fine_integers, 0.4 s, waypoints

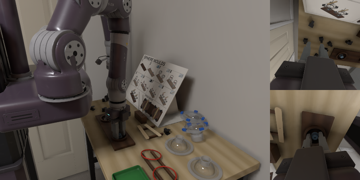R 253 -45 30, 0 0 -100, -93 -38 0, 25. L 348 323 133, -1 0 -100, 5 -100 0, 28. Base. Camera 47 -703 483, 37 86 -35, 92 -39 -1
25291,-4525,3000,26054,-17513,46,2500,34848,32311,13264,31400,710,-93,2836,0,0,0

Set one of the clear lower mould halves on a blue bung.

28573,-7021,6000,27311,-15503,-50,7821,34777,32290,13244,31405,709,-91,2836,-41,0,-1
